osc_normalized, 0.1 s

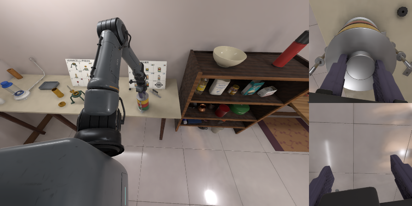R 573 -254 887, 0 0 -100, 0 -100 0, 94. L 175 706 956, 0 0 -100, 59 80 0, 42. Base. Head 80 52. Camera 173 74 1639, 11 61 -79, 98 -17 0

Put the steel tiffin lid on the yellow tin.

[0.000, 0.000, 0.000, 0.000, 0.000, 0.000, -1.00, -0.003, -0.003, -0.002, 0.000, 0.000, 0.000, 0.31, 0.000, 0.000, 0.000, 0.000, 0.000]
